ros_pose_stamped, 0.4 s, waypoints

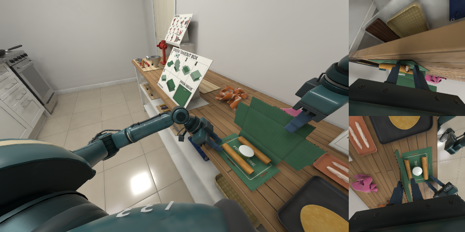R 431 -173 203, 19 -1 -98, -74 65 -15, 21. L 451 -20 18, 11 -80 -59, 99 13 0, 34. Base. Camera 107 33 415, 71 30 -64, 39 -92 0
right_pose: {position: {x: 0.4314, y: -0.1732, z: 0.2025}, orientation: {x: -0.415, y: 0.905, z: -0.042, w: 0.085}}
right_gripper: {position: 0.0206}
left_pose: {position: {x: 0.4514, y: -0.0203, z: 0.0177}, orientation: {x: 0.589, y: 0.668, z: -0.299, w: 0.343}}
left_gripper: {position: 0.0338}
base: {forward: 0.0000, left: 0.0000, turn_left: 0.000}

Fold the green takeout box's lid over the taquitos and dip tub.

right_pose: {position: {x: 0.4325, y: -0.1705, z: 0.1905}, orientation: {x: -0.418, y: 0.899, z: -0.119, w: 0.055}}
right_gripper: {position: 0.0000}
left_pose: {position: {x: 0.4513, y: -0.0187, z: 0.0101}, orientation: {x: 0.588, y: 0.675, z: -0.293, w: 0.336}}
left_gripper: {position: 0.0336}
base: {forward: 0.0000, left: 0.0002, turn_left: 0.000}
